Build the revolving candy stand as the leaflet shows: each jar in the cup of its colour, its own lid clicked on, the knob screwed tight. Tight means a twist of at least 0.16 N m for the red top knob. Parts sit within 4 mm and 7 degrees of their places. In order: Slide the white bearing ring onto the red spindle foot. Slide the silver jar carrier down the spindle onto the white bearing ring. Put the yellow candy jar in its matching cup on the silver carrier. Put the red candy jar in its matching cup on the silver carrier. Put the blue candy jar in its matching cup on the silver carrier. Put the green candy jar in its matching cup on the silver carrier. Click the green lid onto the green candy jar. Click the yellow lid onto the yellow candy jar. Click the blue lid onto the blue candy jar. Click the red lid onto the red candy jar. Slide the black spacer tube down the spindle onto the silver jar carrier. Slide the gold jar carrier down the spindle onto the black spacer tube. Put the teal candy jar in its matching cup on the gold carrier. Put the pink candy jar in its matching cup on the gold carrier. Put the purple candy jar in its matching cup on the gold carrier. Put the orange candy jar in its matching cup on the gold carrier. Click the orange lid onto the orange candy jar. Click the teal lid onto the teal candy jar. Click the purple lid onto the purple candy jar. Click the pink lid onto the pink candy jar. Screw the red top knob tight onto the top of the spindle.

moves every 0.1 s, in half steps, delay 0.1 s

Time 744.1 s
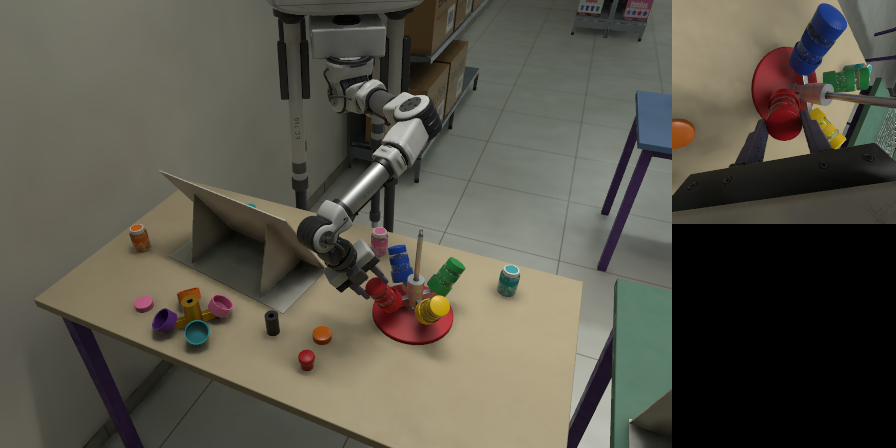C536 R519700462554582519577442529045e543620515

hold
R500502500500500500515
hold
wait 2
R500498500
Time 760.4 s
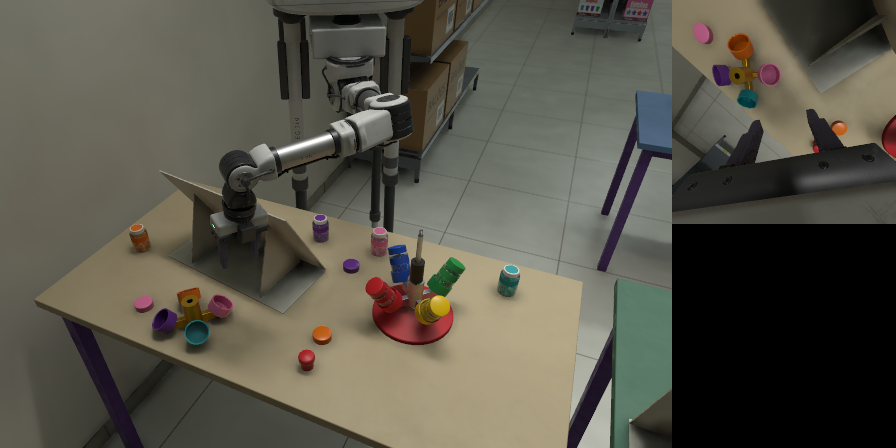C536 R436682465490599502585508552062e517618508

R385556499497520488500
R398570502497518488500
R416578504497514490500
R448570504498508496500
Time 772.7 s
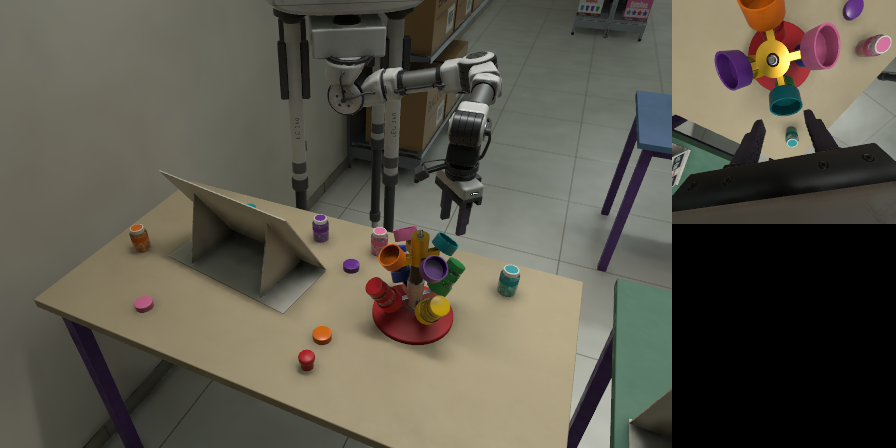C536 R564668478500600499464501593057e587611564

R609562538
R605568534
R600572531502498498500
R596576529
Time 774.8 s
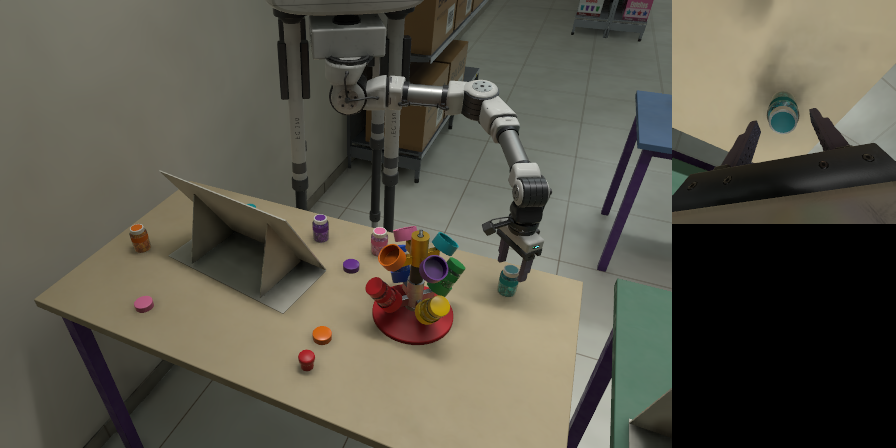C536 R606715490500600500464500593069e594637578

R500538500e498528500
R500522500
R500514500
R500508500
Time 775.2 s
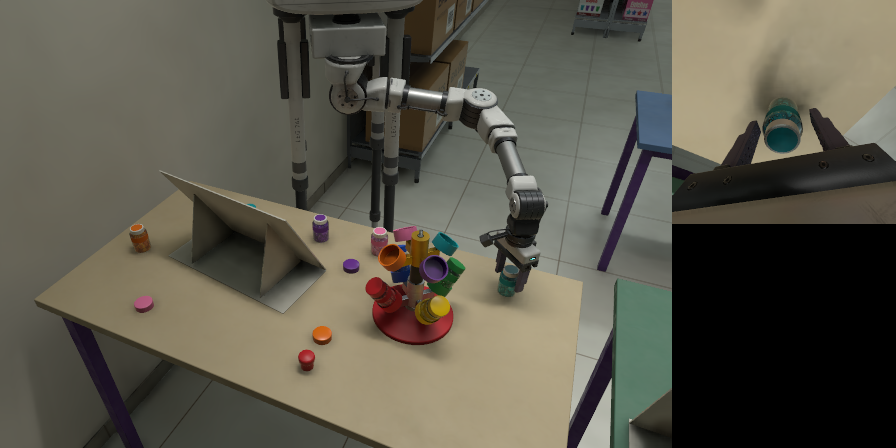C536 R606721490500600500464500593069e594641578

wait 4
R500500500500500500460
R500500500500500500460
R500500500500500500460
hold
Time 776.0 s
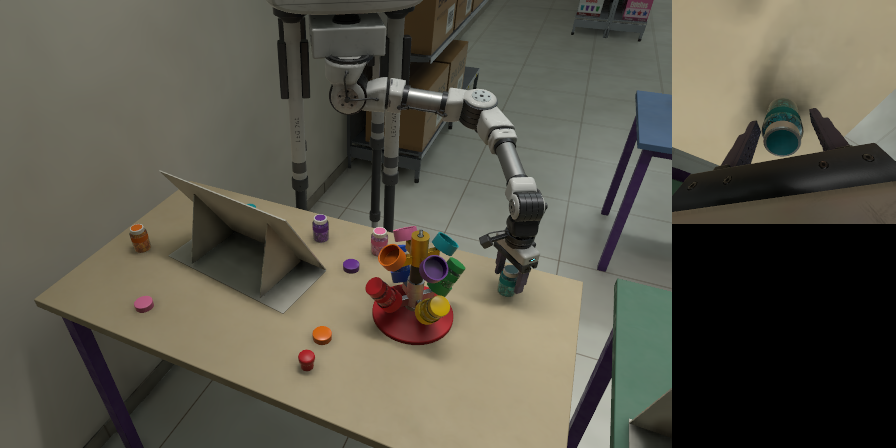C536 R606722490501600500464500593069e594641577

R500500500500500500460
R500500500500500500460
R500500500500500500490
R500500500500500500490
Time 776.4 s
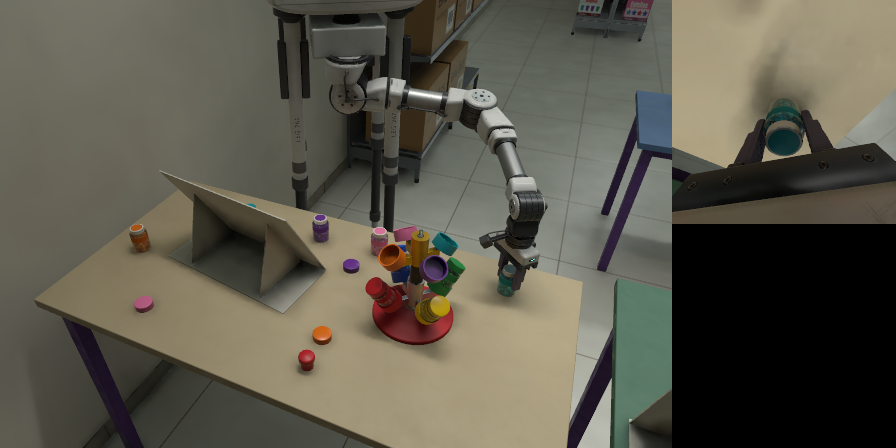C536 R606722490501600500464500593047e594641577

R500488500500500500490
R500468500
R498440498497500506500
R492416497494500517500
R479398494491500525500
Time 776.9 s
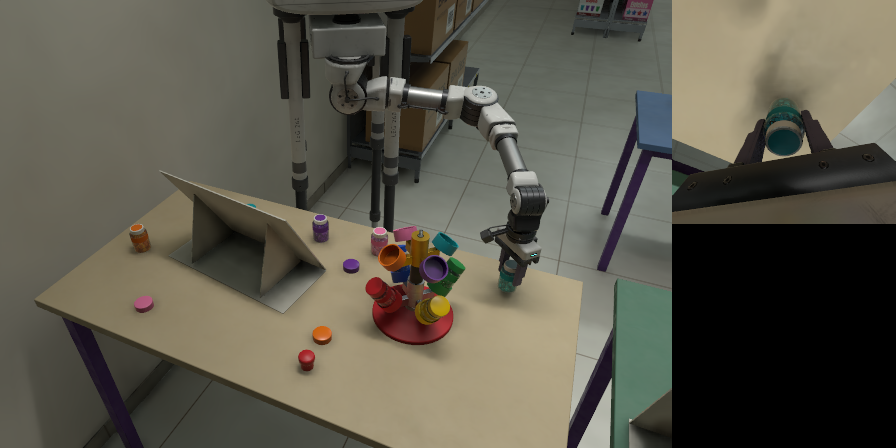C536 R606714490498600499464501593047e595637579

R462390488488500534500
R442390485486502538500
R427394482485502540500
R413400480485502540500
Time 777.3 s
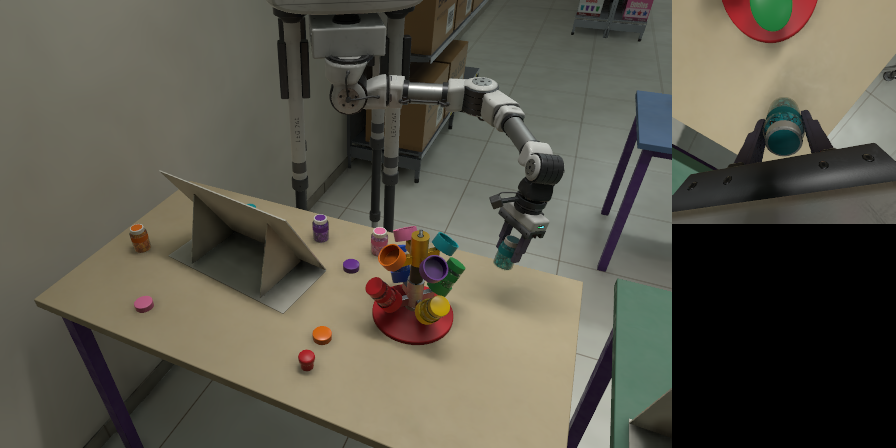C536 R597692488475596490464500593047e595633583

R407406479485500540500
R405414477486500534500
R407420477489502527500
R421438479492502519500
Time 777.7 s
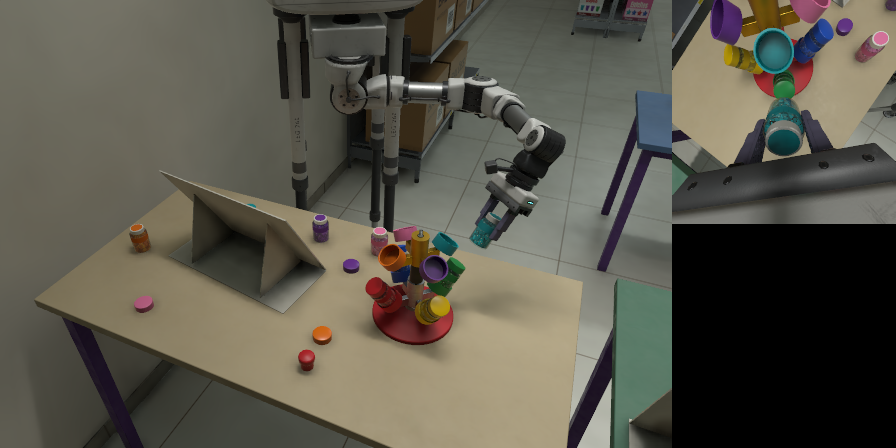C536 R581675484454587482464500593047e595633584

R446466484
R471488489
R481494492
R489496495
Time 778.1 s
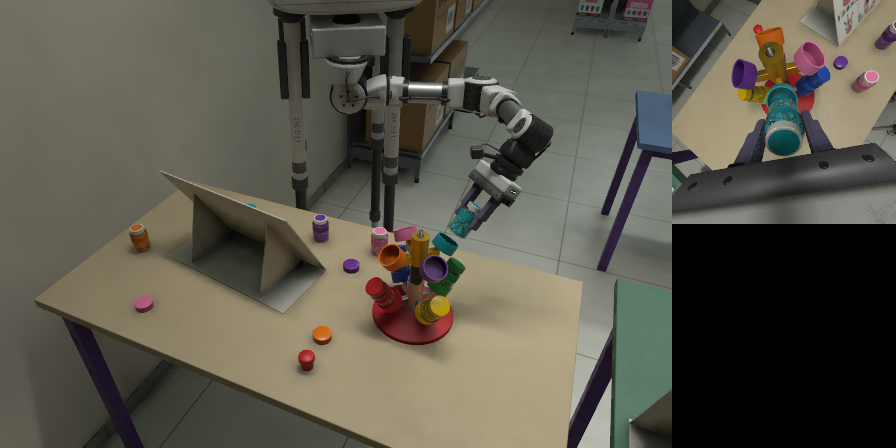C536 R569667481447582480465501594047e595633582

hold
hold
R500500500
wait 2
R498502500
R496506498
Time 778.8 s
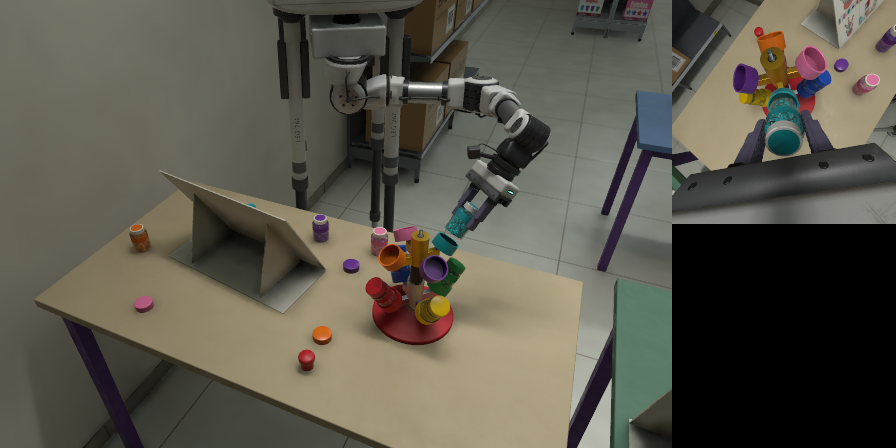C536 R567666481447582480465501594047e595632582

R494508497
R494508497
R494508497
R494508497e500512498
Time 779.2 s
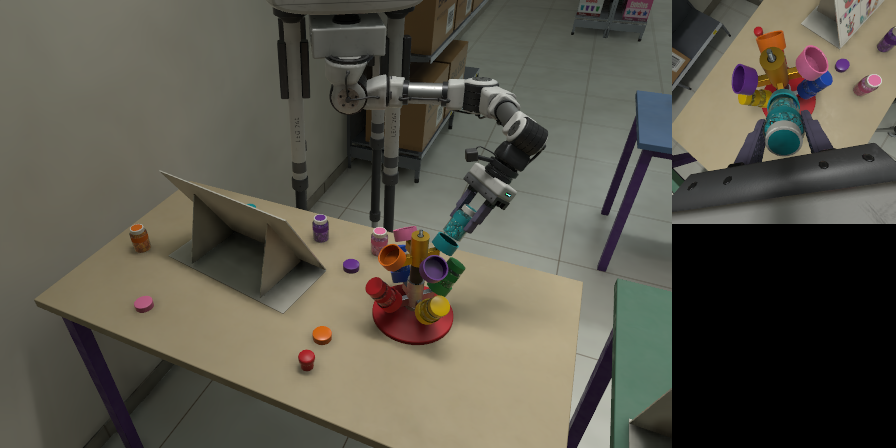C536 R566668480447582480465501594047e595633581

R494510497
R494510499
R496508498
R496508498
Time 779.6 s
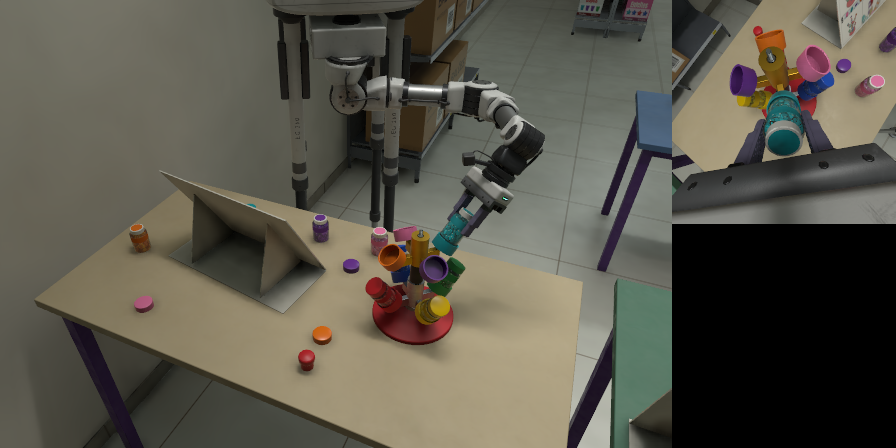C536 R564670479447582480465501594047e595635581

R496508496
R494508497
R494508499
R494508499
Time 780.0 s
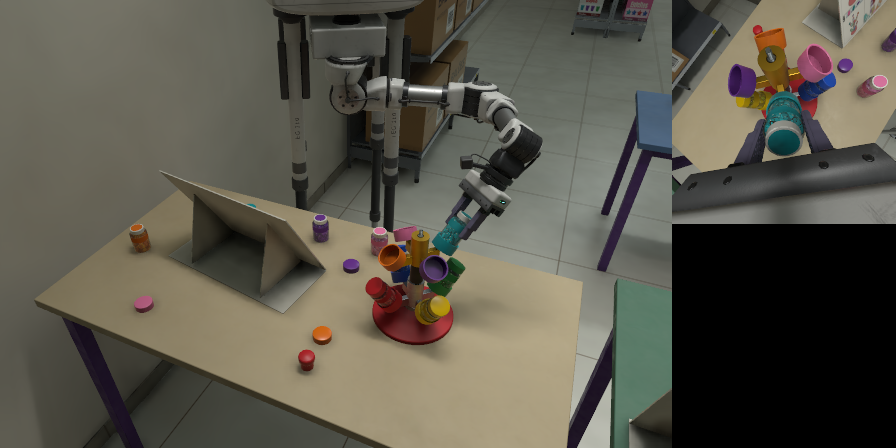C536 R563672479447582480465501594047e595636580

R496508498
R494508499
R494508499
R496506498
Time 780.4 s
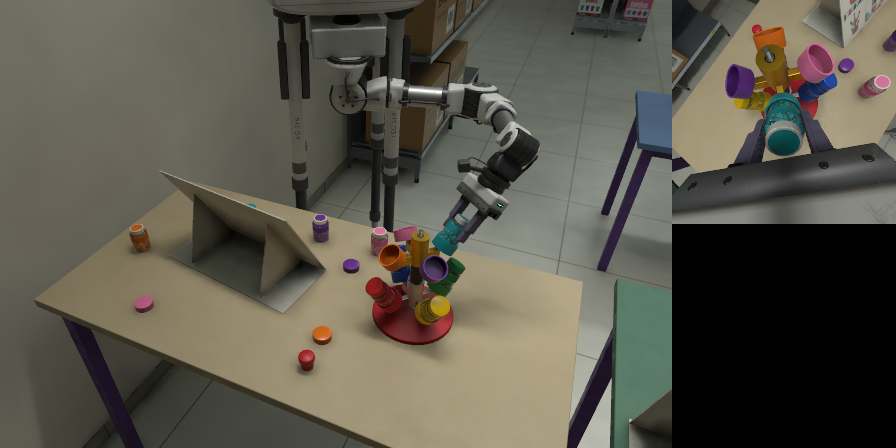C536 R562674479447582480465501594047e595636580

R498504498
hold
hold
R500500500500500500515
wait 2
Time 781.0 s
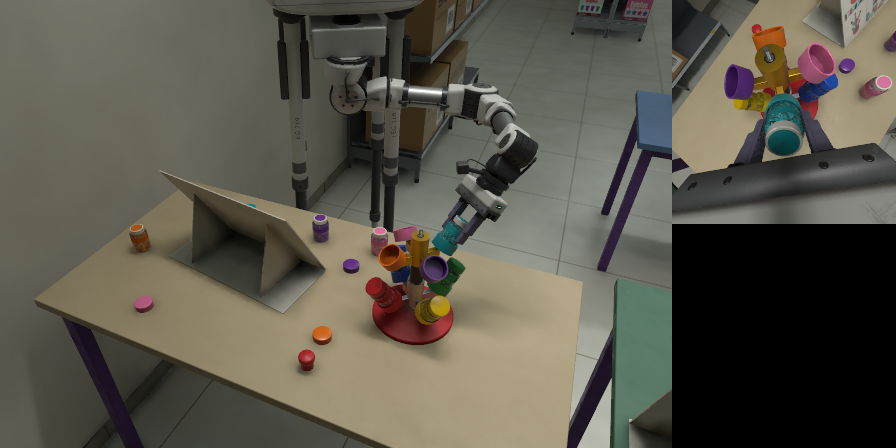C536 R562674478447582480465500594047e595637580

hold
hold
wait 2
R506488503
R517470510
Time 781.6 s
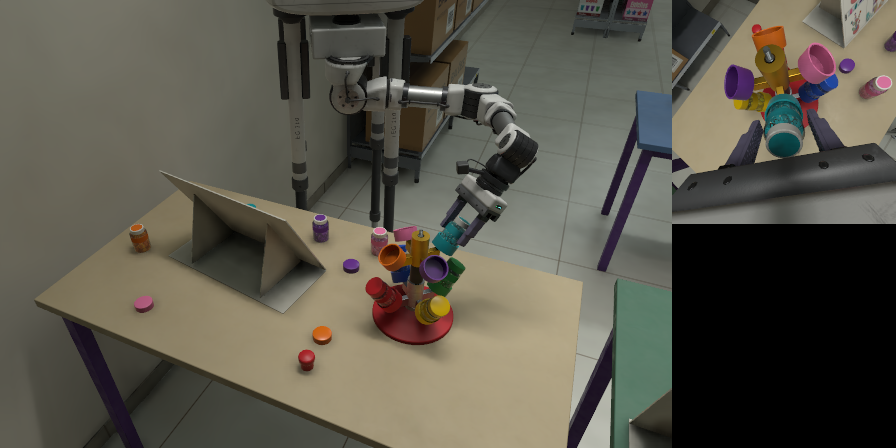C536 R562674478447582480465501594062e595637580

R530452513
R534444514500500500508
R525444527500506498500
R507446543502514496500
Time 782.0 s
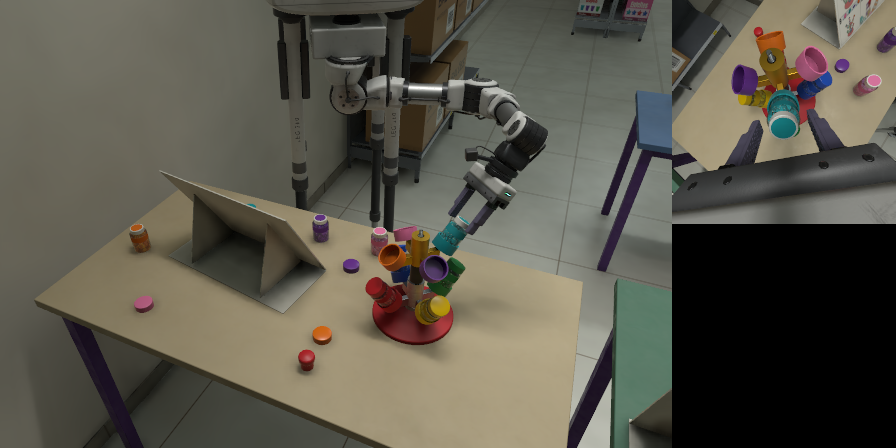C536 R568665481447582480465501594062e595631582

R482456571501524494500
R455468596501532494500
R432496609501538492500
R415522602501544494500e502516550
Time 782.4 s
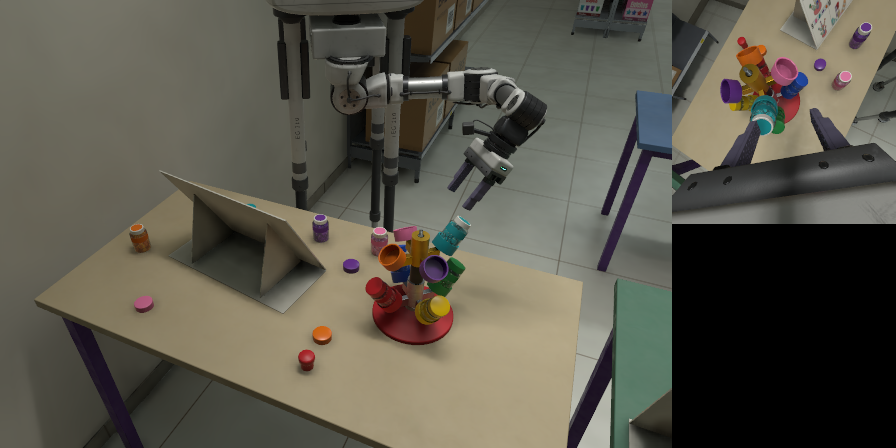C536 R563657497448585489482502598070e596628593

R410550589502546496500e501534528
R412568577504548498500e503544510
R415580568504548498500
R417588562502550500500
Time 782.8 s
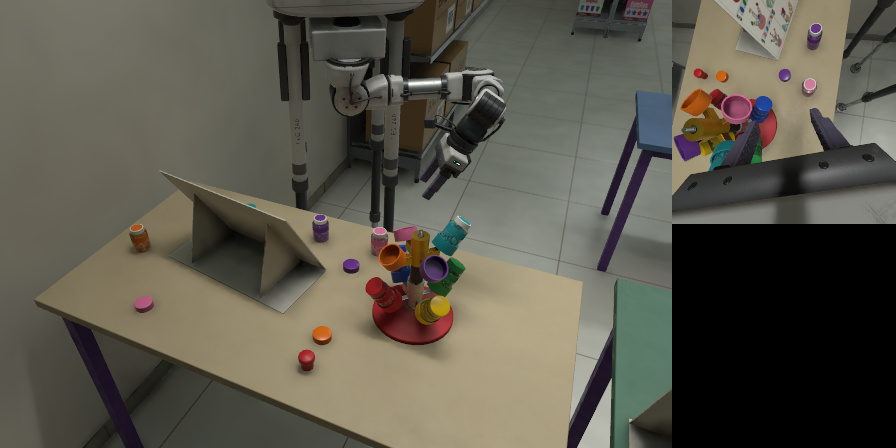C536 R548665513450587504510501600070e596633597

R424598559502548504500
R432602556505546505500
R440604553505542505500
R447600546503538508500e492564487
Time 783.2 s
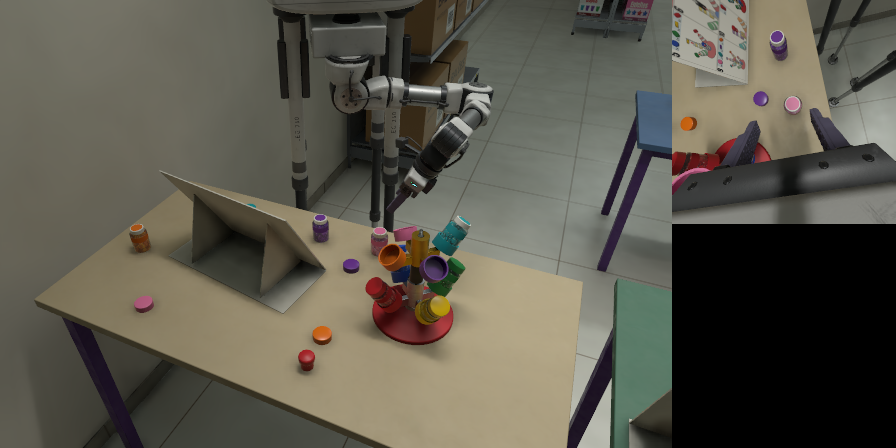C536 R531687527454585524546499589070e595646594

R464582532503528506500e493554489
R480558518502520504500
R493534507500510502500
R498522502500504502500
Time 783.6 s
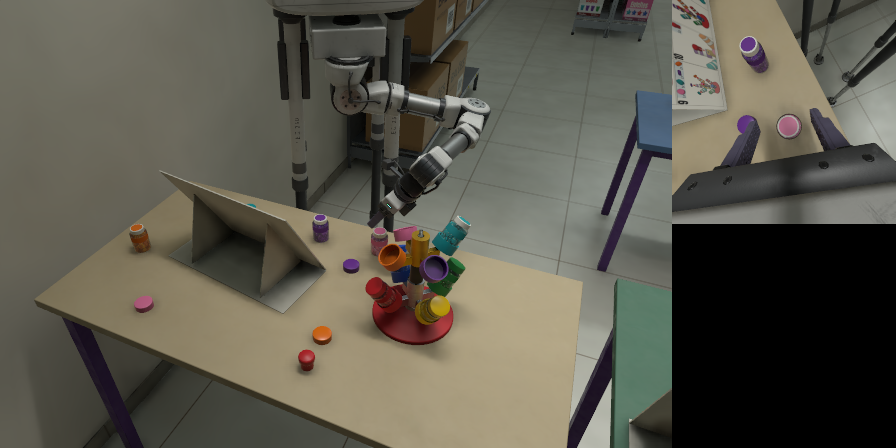C536 R524701532456583534561500579070e594654592

R500510500
R500504500
hold
hold
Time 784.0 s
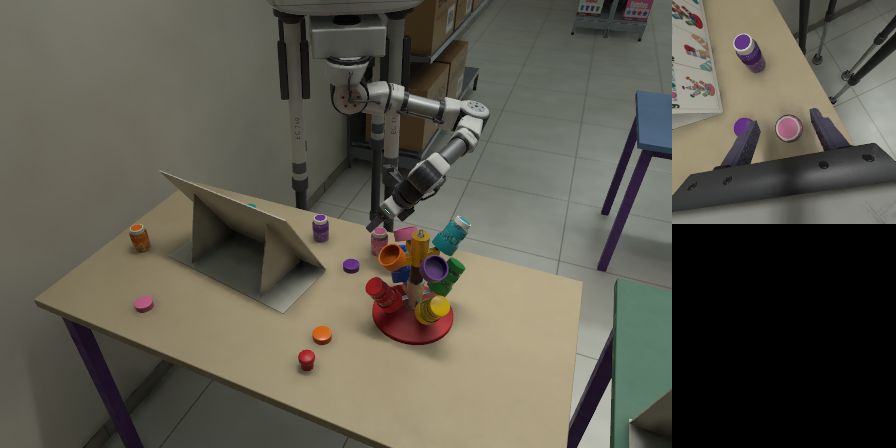C536 R524704533456583535562500578070e594655591

hold
R502518500
R502540500
R502558500
R502564500
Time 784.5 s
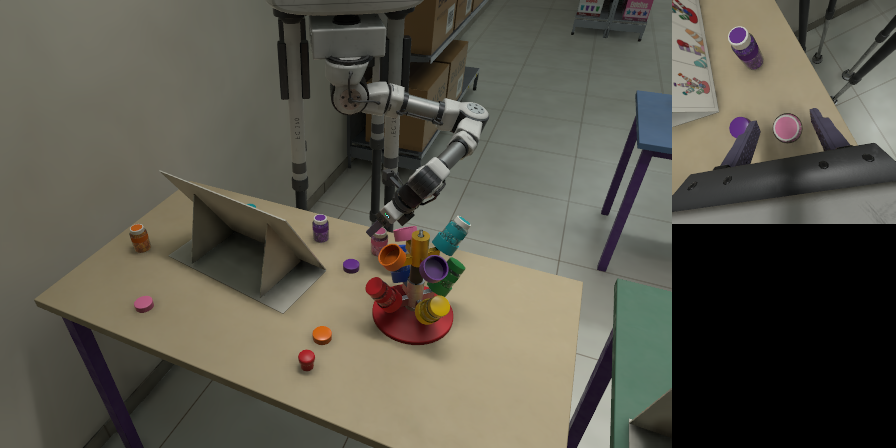C536 R524710533456583535562500578070e593657592

R502554500e492528503
R500540500
R500526500
R500516500
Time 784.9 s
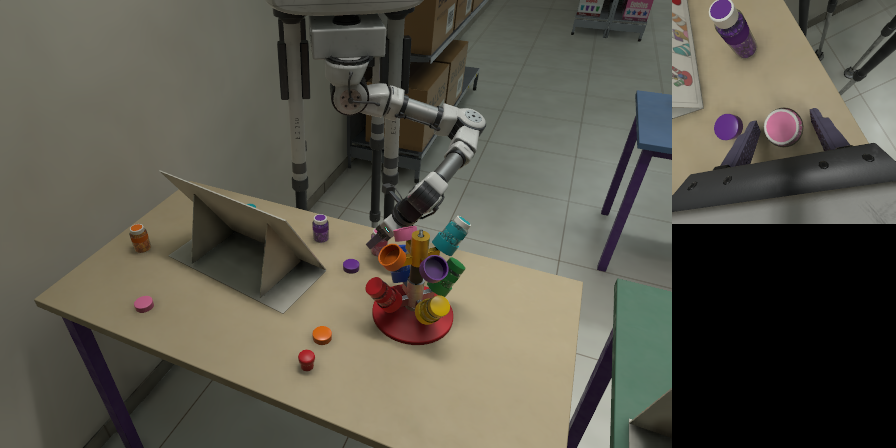C536 R524720533456583535562500578070e592662592

R500508500
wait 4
R500500500500500500460
R500500500500500500460
R500500500500500500460
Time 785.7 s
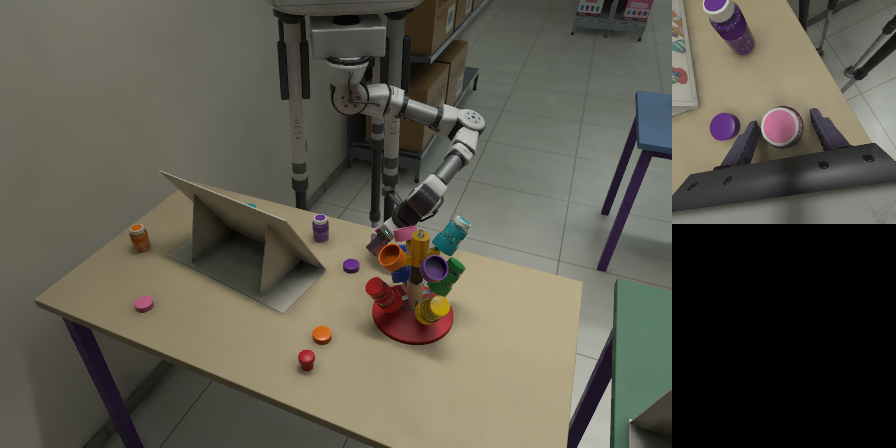C536 R524721533456583535562500578070e592663592

hold
R500500500500500500460
R500500500500500500460
R500500500500500500490
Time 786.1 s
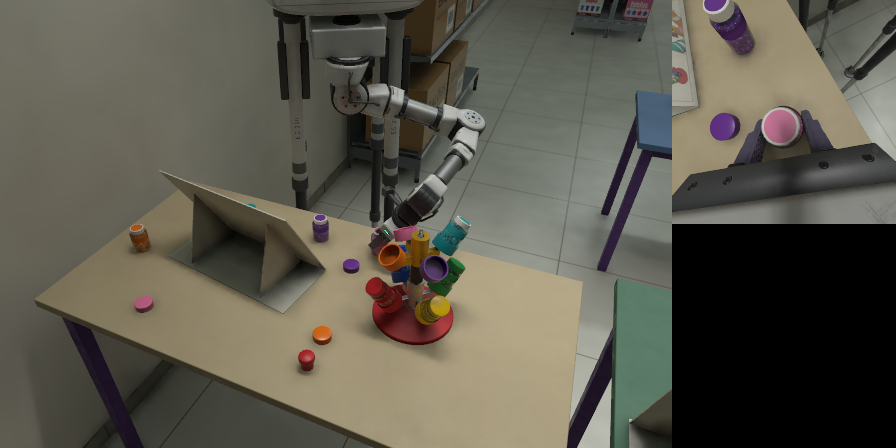C536 R524721533456583535562500578047e592663592

R500500500500500500490
R500488500500500500490
R502468500
R504442498496502496500
R505416493487506493500e510462503
R506396483477510491500
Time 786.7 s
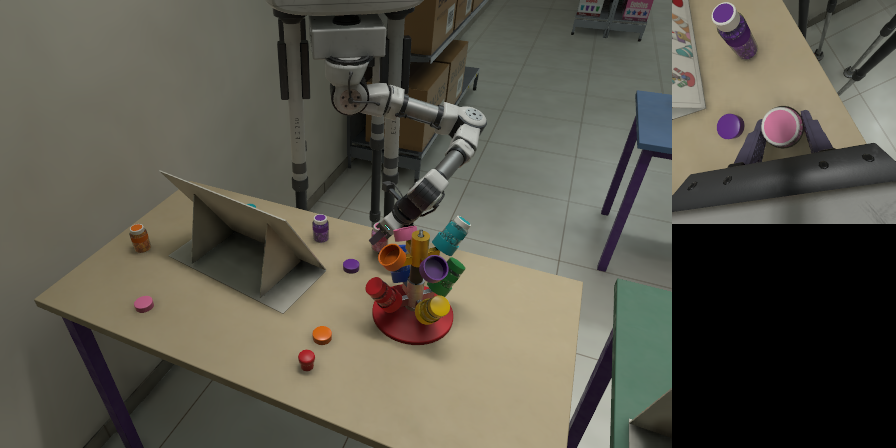C536 R525715533457584534562501578047e593659592

R511386473470512487500
R513388458470514485500
R517394442470516485500
R519404425468518484500
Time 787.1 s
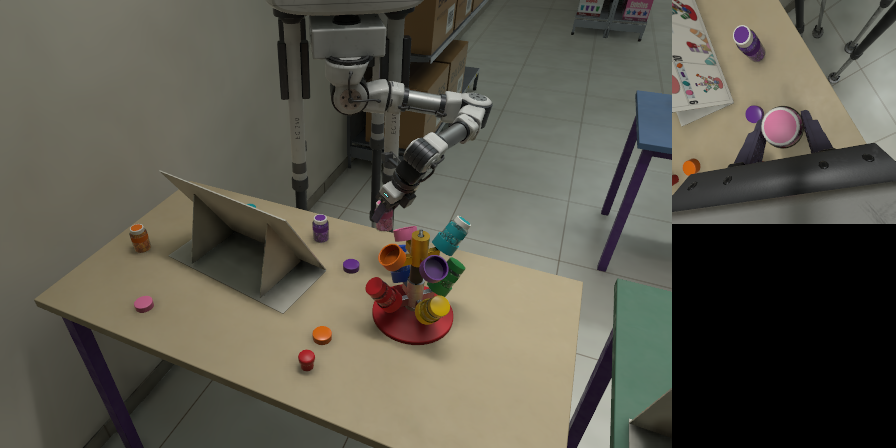C536 R527691526468593518570510571047e595644589

R522410413468516482500
R522420409470516481500e496452444
R519428407472514483500
R513446422478512486500
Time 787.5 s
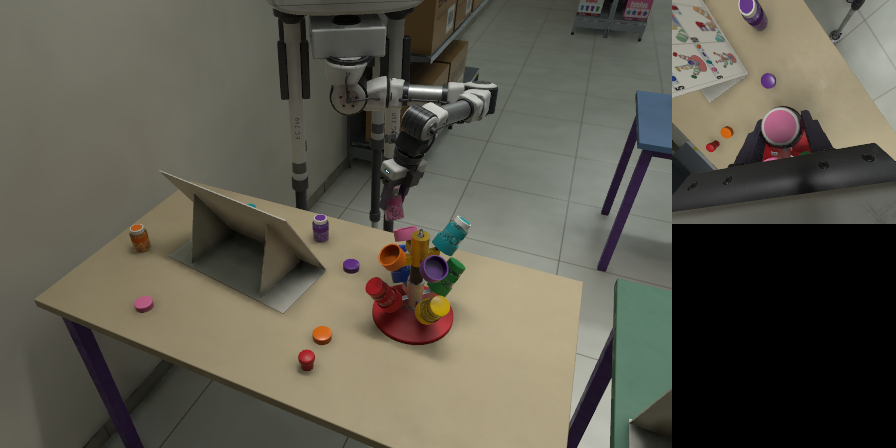C536 R531675511480598503578515560047e595635581

R508470447485508490500
R504488469491504493500
R504496481
R503498488
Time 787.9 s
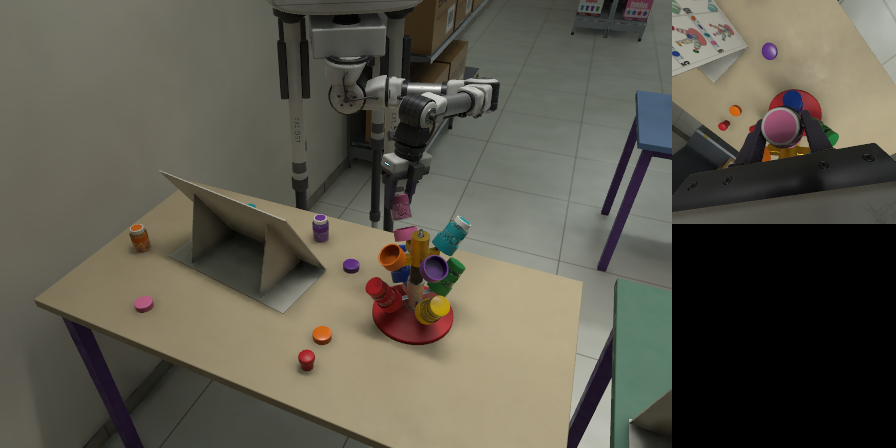C536 R533667498487599492583515553047e593629573

hold
hold
hold
hold
hold
